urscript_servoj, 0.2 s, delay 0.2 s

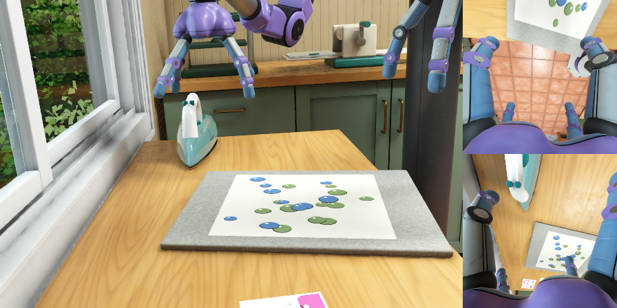R joints 37 17 80 125 160 29, 647 -396 186, 0 0 -100, 22 98 0, 195, tips 0 -110 179, 144 0 159, 0 109 179, -144 0 159. L joints 55 -15 56 49 -145 144, 731 99 235, 0 0 -100, -22 -97 0, 195, tips 0 110 179, 110 0 179, 0 -110 179, -110 0 179. Camera 1520 124 339, -84 -46 -29, -46 89 -6
servoj([0.6387, 0.2963, 1.3993, 2.1757, 2.7942, 0.5054]) # right
rq_move(0) # right
set_thumb([0.000, -0.110, 0.179]) # right
set_index([0.144, 0.000, 0.159]) # right
set_middle([0.000, 0.109, 0.179]) # right
set_ring([-0.144, 0.000, 0.159]) # right
servoj([0.9570, -0.2596, 0.9792, 0.8510, -2.5361, 2.5120]) # left
rq_move(0) # left
set_thumb([0.000, 0.110, 0.179]) # left
set_index([0.110, 0.000, 0.179]) # left
set_middle([0.000, -0.110, 0.179]) # left
set_ring([-0.110, 0.000, 0.179]) # left

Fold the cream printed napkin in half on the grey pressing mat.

servoj([0.6524, 0.2583, 1.3664, 2.1957, 2.7293, 0.4872]) # right
rq_move(26) # right
set_thumb([0.000, -0.098, 0.179]) # right
set_index([0.146, 0.000, 0.157]) # right
set_middle([0.000, 0.097, 0.179]) # right
set_ring([-0.146, 0.000, 0.157]) # right
servoj([0.9437, -0.2152, 1.0192, 0.9153, -2.5874, 2.5204]) # left
